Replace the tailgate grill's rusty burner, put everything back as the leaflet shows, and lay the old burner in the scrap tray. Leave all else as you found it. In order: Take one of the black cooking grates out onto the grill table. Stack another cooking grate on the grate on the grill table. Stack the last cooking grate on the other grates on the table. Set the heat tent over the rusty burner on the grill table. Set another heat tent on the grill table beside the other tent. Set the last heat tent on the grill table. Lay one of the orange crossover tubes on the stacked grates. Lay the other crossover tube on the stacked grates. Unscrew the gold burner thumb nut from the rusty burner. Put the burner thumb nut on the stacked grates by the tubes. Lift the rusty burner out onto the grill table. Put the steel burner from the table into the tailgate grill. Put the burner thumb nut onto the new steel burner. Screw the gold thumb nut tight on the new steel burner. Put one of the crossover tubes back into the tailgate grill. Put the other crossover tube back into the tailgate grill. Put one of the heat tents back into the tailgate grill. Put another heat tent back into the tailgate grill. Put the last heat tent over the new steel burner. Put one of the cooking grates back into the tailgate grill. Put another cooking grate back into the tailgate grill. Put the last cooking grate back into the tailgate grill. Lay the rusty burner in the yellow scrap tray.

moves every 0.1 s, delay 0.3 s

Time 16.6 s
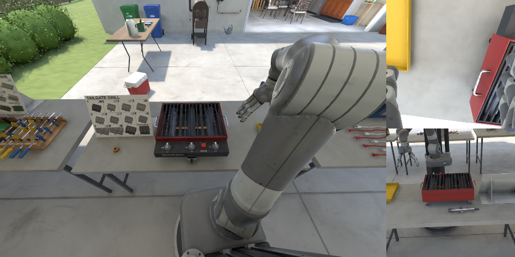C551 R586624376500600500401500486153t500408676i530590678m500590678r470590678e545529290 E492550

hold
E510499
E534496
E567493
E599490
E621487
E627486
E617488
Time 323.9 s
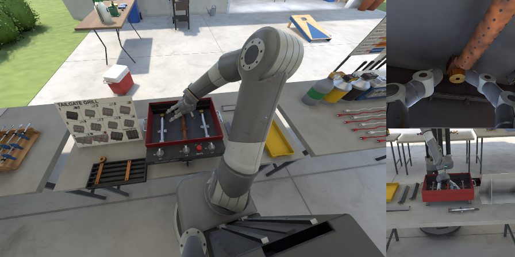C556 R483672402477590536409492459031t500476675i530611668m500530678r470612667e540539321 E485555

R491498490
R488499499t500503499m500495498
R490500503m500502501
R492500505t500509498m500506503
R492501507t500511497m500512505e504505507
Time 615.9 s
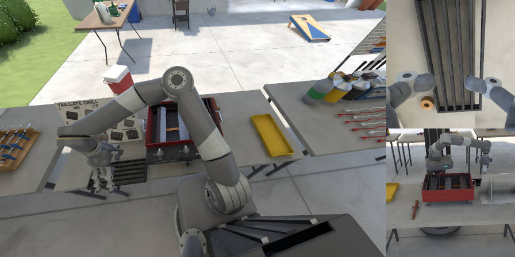C556 R395670305501600500504500400038t500468658i530624657m500529660r470624657e483575342 E485555

R501528501
R501527500
R500517501
hold
R501499500
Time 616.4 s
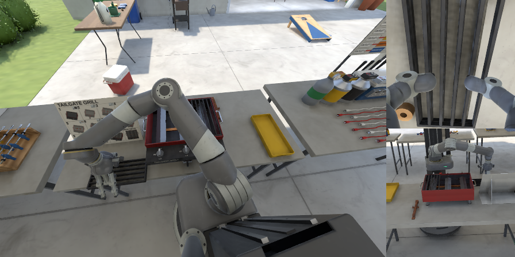C556 R392686304501600501512500401038t500468658i530624657m500529660r470624657e476584342 E485555

hold
R500500500
R500501500
R500503500
R500504500
R500504500
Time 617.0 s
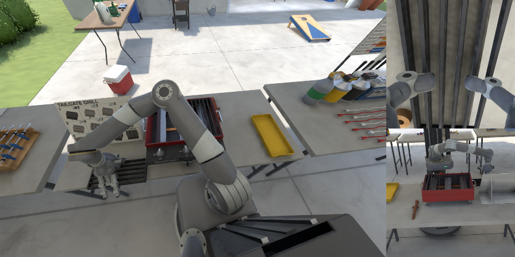C556 R392687304500600500512500401038t500468658i530624657m500529660r470624657e476585343 E485555

R500504500
R501504500t500501500m500499500
R501503500t500504499i500498502m500494498r500499501
Rt500504500i500501500m500496500r500500499e501504503
R500501500t500504499i500499501m500494498r500499500
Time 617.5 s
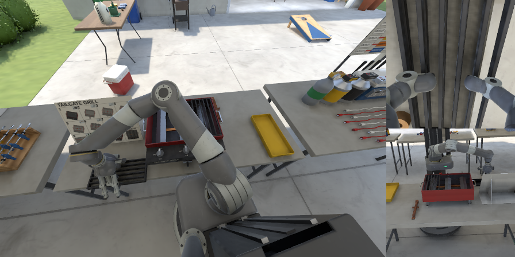C556 R391690304500600500512500401038t500468658i530624657m500529660r470624657e475586343 E485555

R500502500t500511496i500494505m500484493r500497502
R500502500t500500499i500499500m500497500r500503497
Rt500506497i500497503m500490496r500503498
Rt500505498i500492506m500491497r500499501
R500501500i500492506r500494504
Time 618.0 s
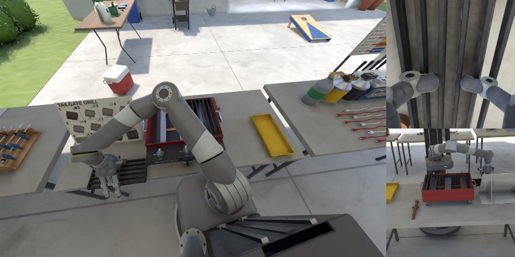C556 R392691304500600500512500401026t500473657i530621660m500522658r470618663e475587343 E485555

Rt500504499i500492506m500494498r500491507
Rt500503500i500492505m500496499r500492506
Rt500504499i500492505m500494498r500494504
Rt500510496i500492505m500484493r500501499
Rt500518491i500494503m500473484r500502498
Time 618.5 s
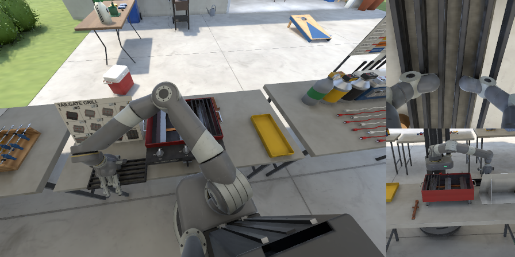C556 R392691304500600501512500401026t500473657i530613666m500522659r470613667e475587343 E485555

Rt500521489i500493504m500468480r500498501
Rt500523488i500493504m500467479r500494504
Ri500494504r500492505
Ri500495503r500493504
Ri500496502
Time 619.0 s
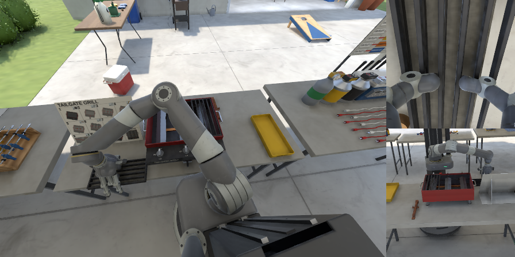C556 R391691304500600501512501401025t500473658i530602672m500522659r470610669e475587343 E485555

Rm500466477r500496502
Rr500496502
hold
Ri500499500r500497501
hold
Rr500497501
hold
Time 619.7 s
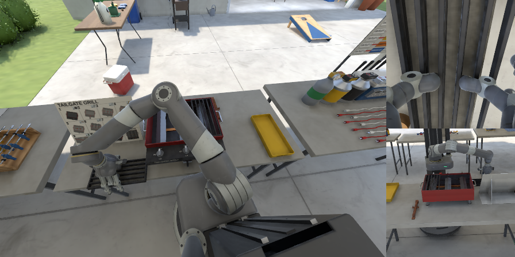C556 R391691304500600501512501401025t500474658i530594676m500522660r470597675e475587343 E485555

hold
R500501500
R500500500
R500499500
R500498500
hold
R500497500
R500496500
R500495500
R500493500
R500492501
R501492501
R501491500
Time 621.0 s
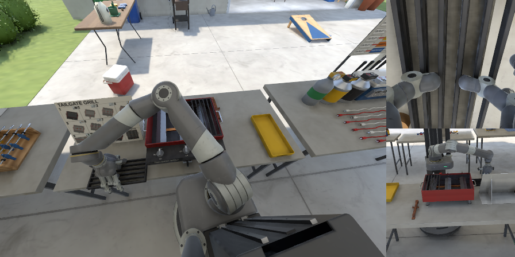C556 R392690303500600500512500401024t500473660i530594676m500521661r470596676e476586343 E485555

R501490499t500524484r500499501
R500487499
R500488500
R500490500
R500492499
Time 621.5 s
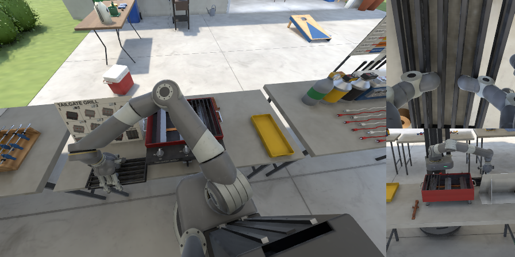C556 R392686304500600500512500401024t500473660i530594676m500520660r470596676e477584343 E485555

hold
hold
R501497500
hold
hold
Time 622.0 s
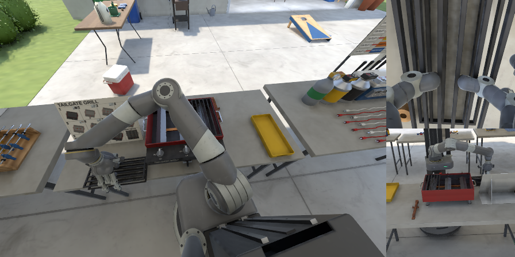C556 R392684303500600500512500401024t500473660i530594676m500520660r470595677e477583342 E485555

hold
R502488499501500501500
R503481497502500501500
R503477497502500501500e504489497
R503479498502500500500
R503479499502500500500
R503478497502500500500
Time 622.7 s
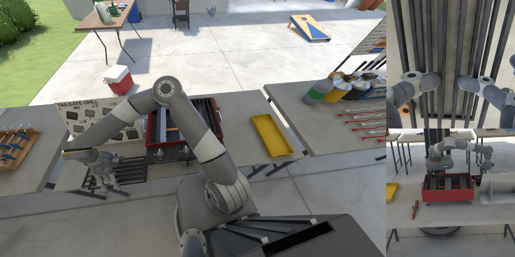C556 R393678303499600502512502401024t500473660i530594676m500520660r470595677e479579342 E485555

R502477497502500501500
R502477498502501501500
R504476500
R504474501501502500500
R504473502500502500500e508490497
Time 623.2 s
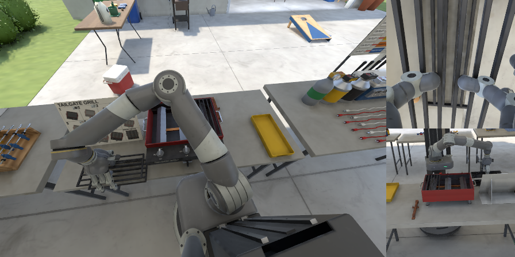C556 R394668302498600506511506401024t500473660i530594676m500520660r470595677e481572339 E485555

R504472501500502500500
R504473502500503500500
R505474503500503500500t500524483m500468477
R512481506500506500500
R519487510500511500500
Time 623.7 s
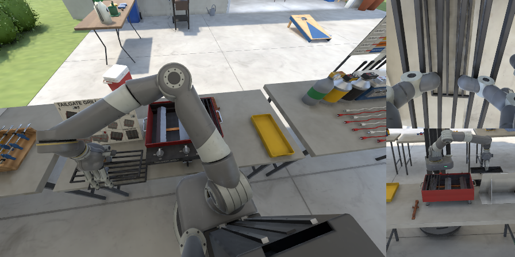C556 R396654303499600506507507400024t500473660i530594676m500520660r470595677e486565337 E485555

R522490511500513500500e520493506
R521489510500512500500
R522489509500512499500
R523489509500512499500
R522489510500512500500
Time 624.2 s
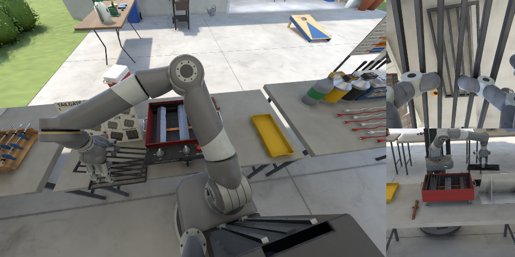C556 R405648307499600506489506401024t500473660i530594676m500520660r470595677e496560338 E485555

R521490510500512500500
R520493513500513499500e519496502
R519495516500513499500
R519496518500513500500
R520495517500513500500
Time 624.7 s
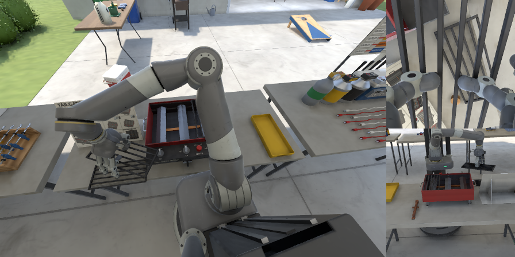C556 R417644314501600506465506407024t500473660i530594676m500520660r470595677e508556339 E485555

R520496516500513499500
R519497517500513499500
R518497517501513500500e519499502
R519497516501513500500
R519497516500513500500
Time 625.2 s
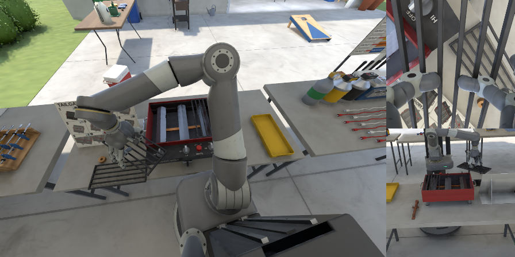C556 R428644323503600505442506418024t500473660i530594676m500520660r470595677e520554340 E485555

R519496517500513499500
R520496517500513499500
R520496517500513500500
R519496517500513500500
R519497518500512499500m500468478
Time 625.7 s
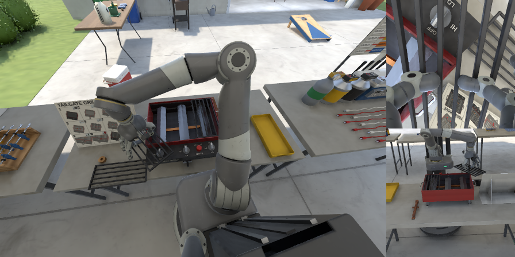C556 R439644333505600504424506436024t500473660i530594676m500520660r470595677e531553340 E485555

R522497524500512499500e520501498
R525497529500512500500
R526498532500512500500
R525498531501512500500
R524497531501511499500
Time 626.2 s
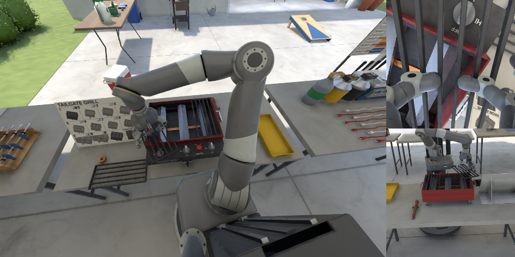C556 R451644345505600502410506456024t500473660i530594676m500520661r470595677e543553338 E485555

R525497532500511499500
R525498533500512500500e516504498
R524498532501511500500
R523499524501507499500
R522499515500504499500
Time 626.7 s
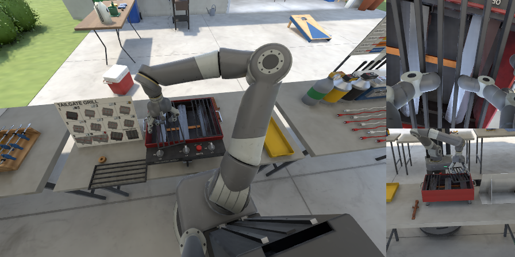C556 R465644363506600501403506478024t500473660i530594676m500520661r470595677e554554336 E485555

R521500511500502500500
R521501512501502500500
R521501512e514503497
R520501511500502499500
R513504507
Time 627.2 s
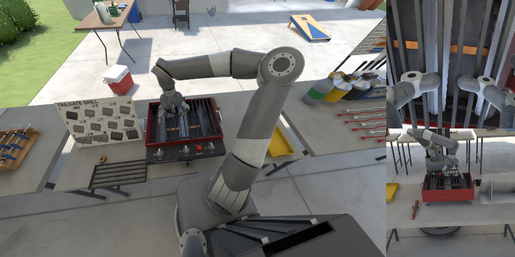C556 R477646373506600501401506486024t500473660i530594676m500520661r470595677e561555333 E485555

R504506502
R499503499
hold
hold
R501500499501500502500
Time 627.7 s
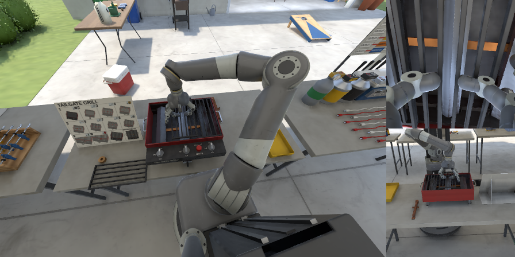C556 R483650376507600501401507488024t500473660i530594676m500520661r470595677e564557334 E485555

R502504499
R502504500
R500502500500500501500
R500501500
R501501499
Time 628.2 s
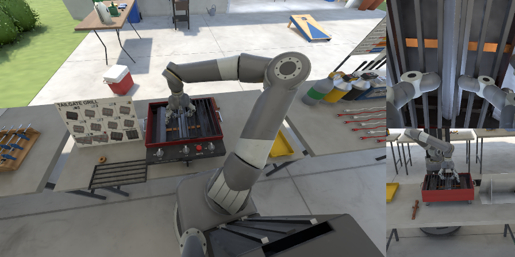C556 R483652376505600501401505488024t500473660i530594676m500520661r470595677e566558334 E485555

hold
hold
R500496500
hold
hold
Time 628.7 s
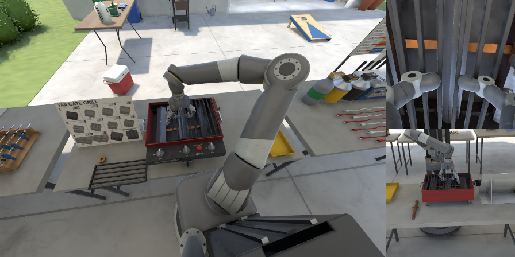C556 R483654376504600501401504488024t500473660i530594676m500520661r470595677e567559334 E485555

R500498499
R500499500
R500500500
R500500500
R501500499
R500499499
R500498500
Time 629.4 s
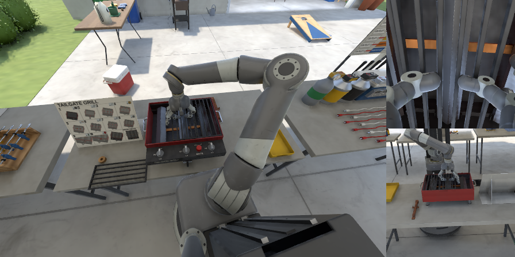C556 R483655376504600501401504488024t500473660i530594676m500520661r470595677e566559335 E485555

hold
hold
R500501500t500513492m500482490
Rt500499500m500499500
Rt500498500m500501500
Rt500497500m500503500
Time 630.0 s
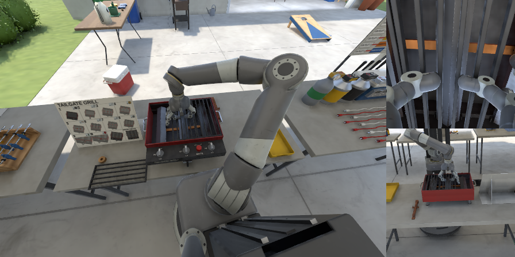C556 R483656376504600501401504488024t500473660i530594676m500521661r470595677e566559335 E485555

hold
Rt500500499i500510495r500510495
Rt500496499i500515492m500508500r500516491
Rt500497499i500520488m500509500r500521487
Rt500498499i500519488m500509500r500518487
Ri500515489m500507500r500513490
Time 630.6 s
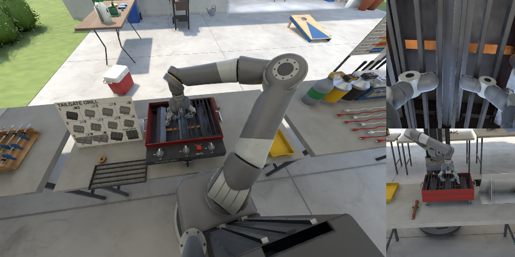C556 R483656376504600501401504488028t500471659i530599674m500522661r470600675e566559335 E485555

Ri500509493r500509493
Ri500504496
R500498500i500505496m500505501r500503498
R500495500
R500494500m500501501
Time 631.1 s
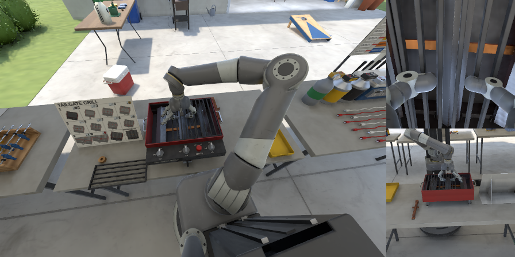C556 R483656376504600501401504488038t500469658i530620661m500530659r470623659e566559335 E485555

Rm500497501r500502498
R500499500m500496500r500502498
hold
hold
R495489496499498501500m500499500r500503497
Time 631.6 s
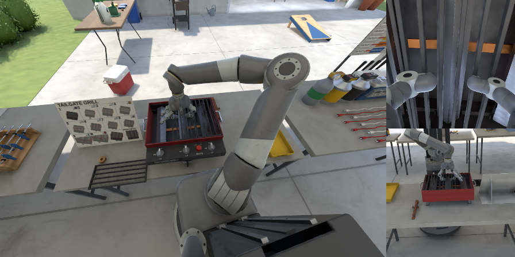C556 R483654376504600502401504488040t500469658i530625657m500532660r470623659e566558334 E485555

R489479492499496502500e500496496
R487476491499495502500
R485480489499494502500
R476488479499490501500
R466495467500486501500e483499507
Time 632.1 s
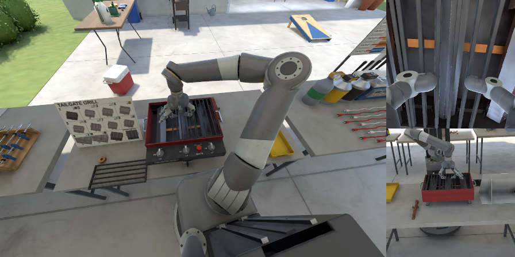C556 R480648374502600501401502484038t500469658i530625657m500530660r470622659e566557333 E485555

R463499462500484500500
R464499461500483500500
R462499461499483500500e473500511
R460499461499483501500
R461499463500483501500
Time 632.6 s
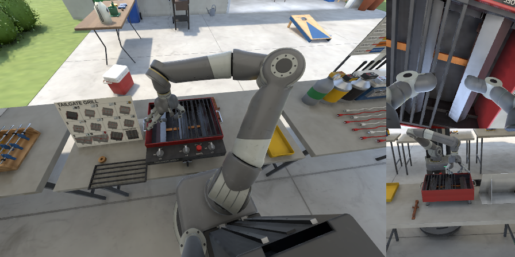C556 R464643359501600501408501461038t500469658i530625657m500530660r470622659e556554335 E485555

R464500464500483500500e466501509
R467503469499484500500
R470506475499485501500
R472507477500485501500
R472507477500485501500
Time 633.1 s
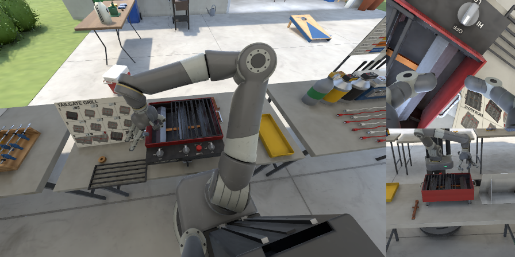C556 R443643338501600501426501433038t500469658i530625657m500530660r470622659e537555341 E485555

R471507477499485501500e469509506
R471506477499485501500
R471506477500485501500
R471506477500485501500e467508500
R470507477500485500500
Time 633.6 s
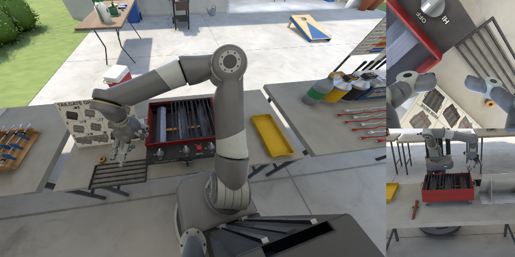C556 R426647325501600500448500414038t500469658i530625657m500530660r470622659e519558343 E485555

R470509478500485501500
R471521480500484501500e466516501
R473533484500484501500
R474539486500484501500
R474539485500484501500e467526500
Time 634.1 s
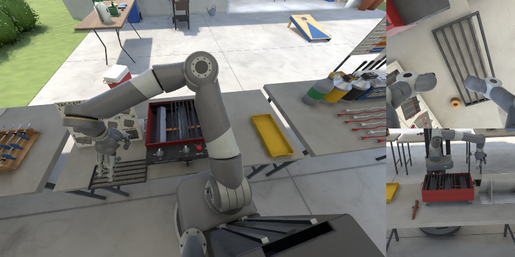C556 R409652313501600500476500403038t500469658i530625657m500530660r470622659e499563343 E485555

R475539484500484501500
R476539486500485501500
R485535492500490502500e480523500
R495531499
R501529503
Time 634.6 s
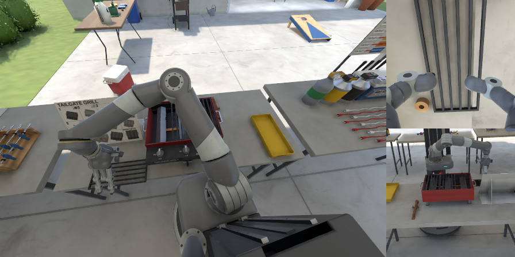C556 R395673304501600500507500400038t500469658i530625657m500530660r470622659e479577341 E485555

R502526502e497515505
R501515500
hold
hold
R500500501
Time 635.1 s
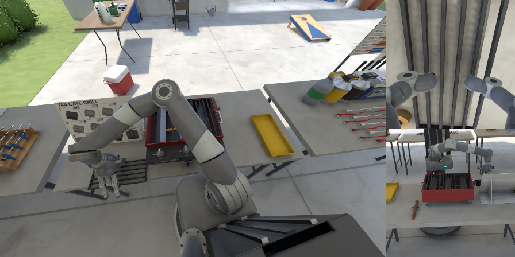C556 R392689303500600500513500401038t500469658i530625657m500530660r470622659e476585343 E485555

hold
R500500500
R500501499
R499503499
R499504500501500499500
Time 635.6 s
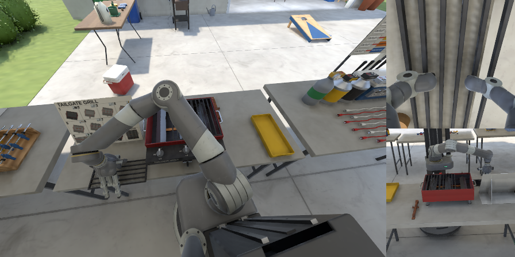C556 R392690303500600500512500401038t500469658i530625657m500530660r470622659e476585343 E485555

R499504500
R499503500
R500503500
R500503500t500501499m500497499r500502498
R499503499t500506497i500497503m500489496r500499500
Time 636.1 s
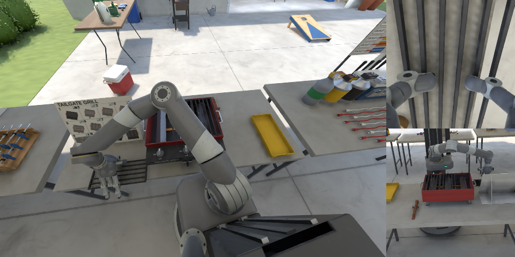C556 R392692303501600501512501401038t500469658i530625657m500530660r470622659e475586342 E485555

R499502500t500501499i500499500m500499499r500502498
Rt500507497i500498502m500490496r500501499
R501501500t500514495i500495504m500481491r500500499
R501502500t500500501i500502499m500499501r500505495
Rt500504498i500498502m500495499r500503497
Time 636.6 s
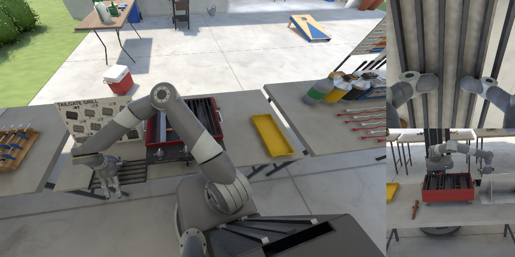C556 R391693303500600501512501401029t500472657i530623659m500524658r470619662e474587342 E485555

Rt500496503i500504496m500512507r500510491
Rt500496503m500510505
Rt500495503i500502498m500512506
Rt500496502i500505496m500511505r500505496
R500501500m500509505r500504496
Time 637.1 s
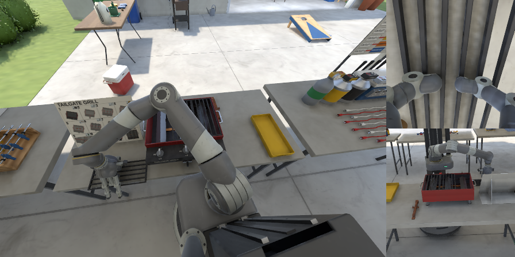C556 R391693303500600501512501401020t500475657i530621660m500518657r470621661e474587342 E485555

R500500500i500503497m500509505r500502498
R500499500t500498501m500508505
R501499500t500500501
R501499499t500499499m500507502
R501498499m500500499
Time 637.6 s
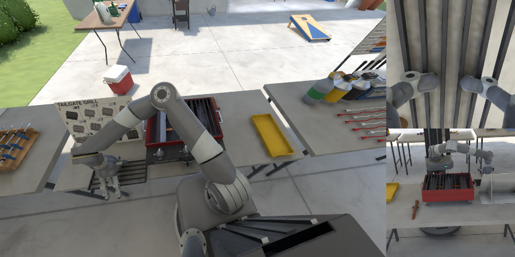C556 R391692303500600501512501401031t500472659i530624657m500526661r470625656e474586342 E485555

R501498499t500497499m500502498
R501498499m500500498
R501498499500501500500m500500498
R501499499m500499499
hold
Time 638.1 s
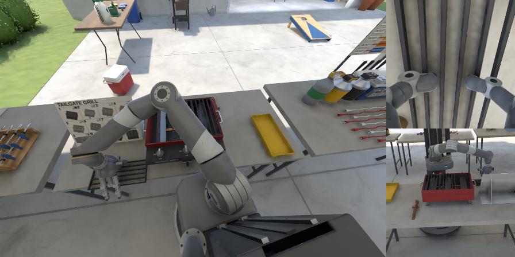C556 R392691303500600501512501401038t500470658i530624657m500531661r470625656e475586342 E485555

Rm500499500
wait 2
R500501500
R500503500
R499503500499499500500
R499503500e501506504
R500503500
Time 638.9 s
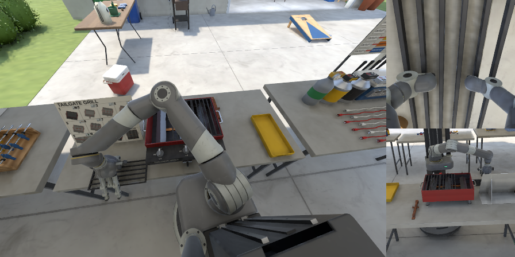C556 R392692302500600501512501401038t500469658i530624657m500530660r470625656e474586342 E485555

hold
hold
Rt500502500m500497500
Rt500505498i500497502m500491497r500497503
R500502500t500512496i500493506m500482492r500493506
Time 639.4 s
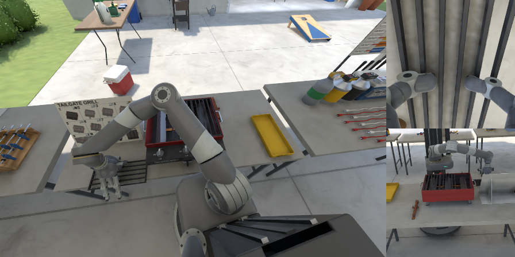C556 R392693302500600500512500401037t500469658i530624657m500529660r470625656e474588343 E485555

Rt500515494i500493506m500477489r500493506
Rt500498502i500503498m500504503r500502498
Rt500501500i500503498m500496500r500502498
Rt500505498i500497502m500489496r500497502
R500501500t500500501i500502498m500502502r500503498
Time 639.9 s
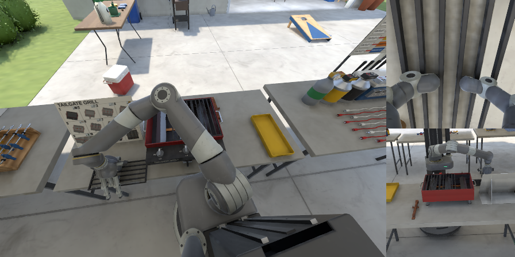C556 R392693302500600500512500401026t500473657i530619662m500523658r470620661e474588343 E485555

hold
Rm500503502
Rm500503501
Rm500503501
hold
Rt500499501m500503501
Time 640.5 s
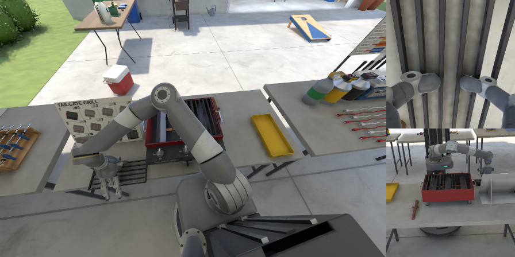C556 R392693302500600500512500401027t500474657i530624657m500524660r470624657e474588343 E485555

R501502500t500502500m500498499
Rt500505499i500495505m500492497r500495504
Rt500508497i500493506m500487494r500493506
R501502499500500500500t500509497i500493506m500486494r500493506
Rt500514493i500492506m500478488r500492506
Rt500521488i500492506m500468480r500492506
Ri500492506m500468479r500492506
Rt500522488i500492505m500467479r500492505
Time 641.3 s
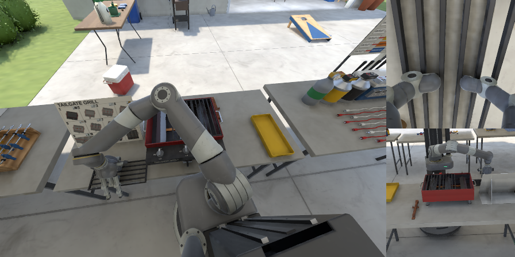C556 R392693302500600501512501401026t500474658i530617664m500523659r470617664e474588343 E485555

Ri500492505r500492505
Rr500493504
Ri500493504r500493504
hold
Rr500495502
